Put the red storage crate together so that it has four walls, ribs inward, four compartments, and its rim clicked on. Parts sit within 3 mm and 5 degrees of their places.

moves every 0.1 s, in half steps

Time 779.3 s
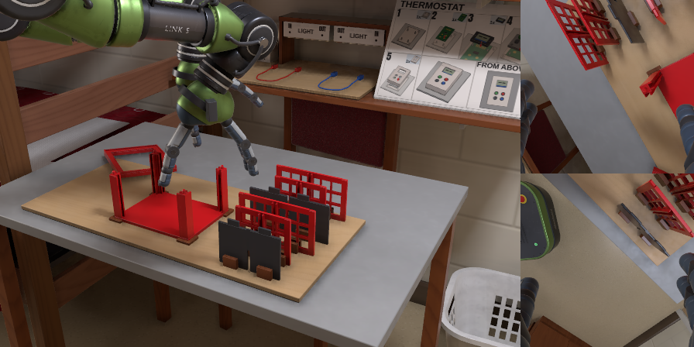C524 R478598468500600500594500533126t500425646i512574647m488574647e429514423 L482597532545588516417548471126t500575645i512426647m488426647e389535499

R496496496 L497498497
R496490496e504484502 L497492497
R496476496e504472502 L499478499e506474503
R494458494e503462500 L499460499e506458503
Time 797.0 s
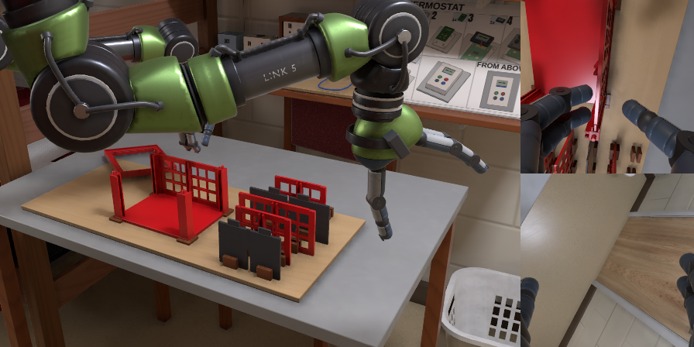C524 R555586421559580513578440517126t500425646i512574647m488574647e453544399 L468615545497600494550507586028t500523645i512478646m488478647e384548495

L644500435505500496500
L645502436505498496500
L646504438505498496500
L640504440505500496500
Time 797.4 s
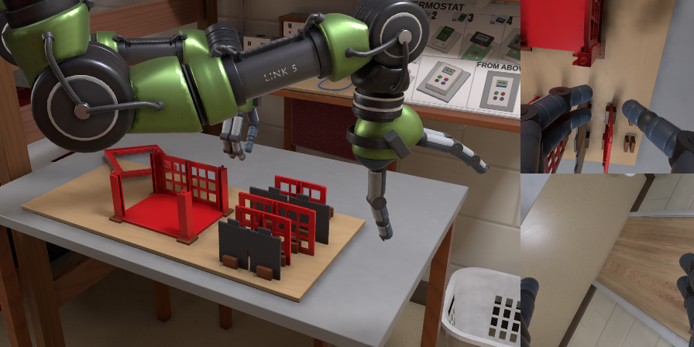C524 R555587421559580513578440517126t500425646i512574647m488574647e453544399 L493616535498600497550503587028t500523645i512478646m488478647e402546500

L631504445505500496500
L605504454
L575502466503500497500
L543500477
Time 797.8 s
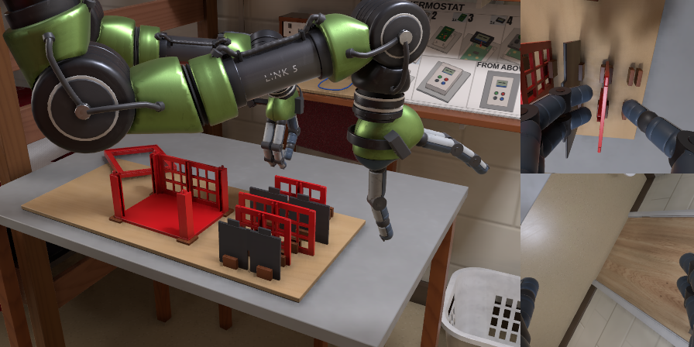C524 R556587421559580513578440517126t500425646i512574647m488574647e453544399 L512617527499600500550501587028t500523645i512478646m488478647e420541500

L519498489
hold
hold
hold
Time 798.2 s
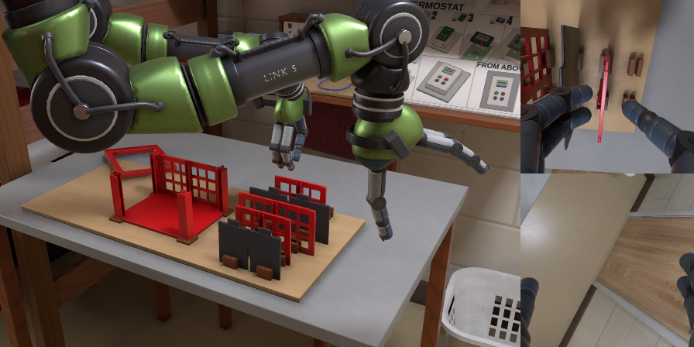C524 R555586421559580513578440517126t500425646i512574647m488574647e453544399 L515617526500600500550500587028t500523645i512478646m488478647e423539500

hold
L494510499499500498500
L492522499499502498500
L490542498
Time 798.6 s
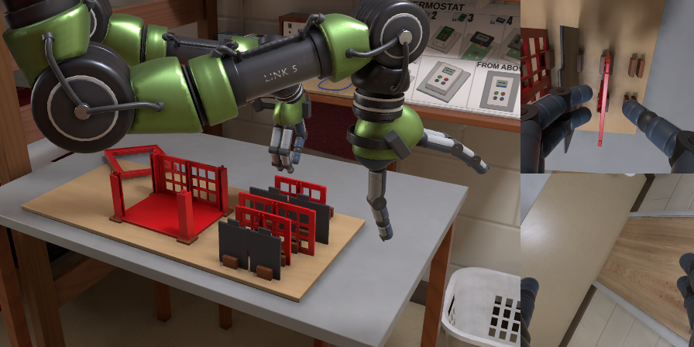C524 R555587421559580513578440517126t500425646i512574647m488574647e453544399 L514619526500600500550500586028t500523645i512478646m488478647e423540500

L493554498
L495552497
L496542498
hold
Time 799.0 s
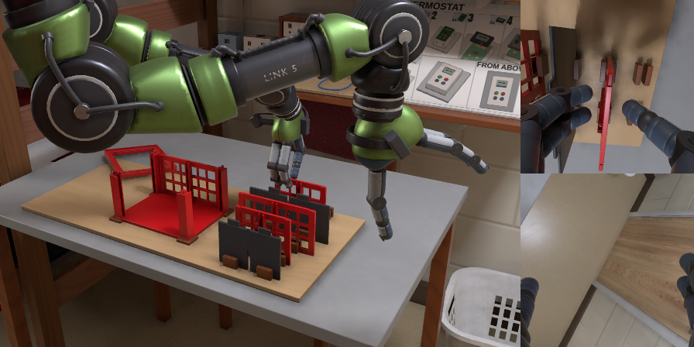C524 R555587421559580513578440517126t500425646i512574647m488574647e453544399 L514628526500600500551500586028t500523645i512478646m488478647e425538500

L497510500
hold
Lt500497500i500504500m500504500
Lt500496500i500505500m500505500
